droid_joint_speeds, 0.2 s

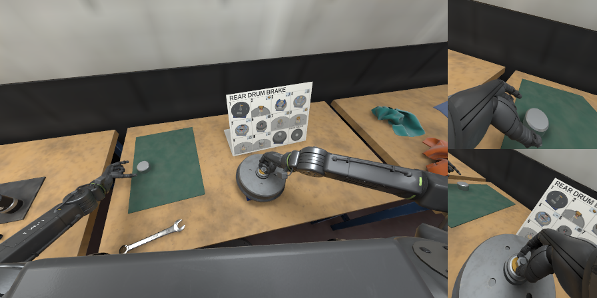R joints 47 72 -78 131 41 -42 56, 391 -171 126, -10 24 -96, 94 35 -1, 6, tips 6 26 104, 14 52 106, 5 38 53, -9 36 47, -19 35 43. L joints -25 62 -7 99 -25 -4 151, 457 393 68, 51 -63 -58, -78 -63 0, 51, tips 12 4 104, 13 -83 105, 6 -37 62, -8 -34 56, -18 -33 50. Torso joints 791. Base. Head -3 54. Camera 125 -3 651, 58 -3 -81, -5 -100 0

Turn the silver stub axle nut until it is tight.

[0.00, 0.00, 0.00, 0.00, 0.00, 0.00, 0.00, 0.92, -0.015, -0.190, 0.070, -0.030, 0.195, 0.080, 0.000, -0.005, 0.021, 0.000, -0.010, 0.021, 0.005, -0.005, 0.016, 0.00, 0.00, 0.00, 0.00, 0.00, 0.00, 0.00, 0.36, 0.000, 0.000, 0.000, 0.000, 0.000, 0.000, 0.000, 0.000, 0.000, 0.000, 0.000, 0.000, 0.000, 0.000, 0.000, 0.000, 0.000, 0.000, 0.00, 0.00, 0.00]
